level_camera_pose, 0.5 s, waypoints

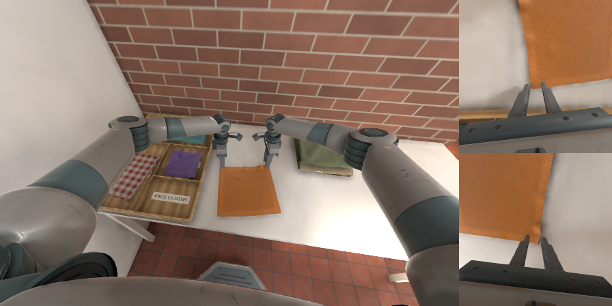R 201 725 535, 0 100 -7, -3 7 100, 32. L -38 724 529, 0 100 -7, 3 -7 -100, 32. Base. Head 8 50. Camera 1576, 0 77 64, 100 0 0
R550681384500600493497507600032 L491681382500600493503493400032 B500500500 E500500

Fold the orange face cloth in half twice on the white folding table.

R550688384500600494497506600032 L490687382500600495503495400032
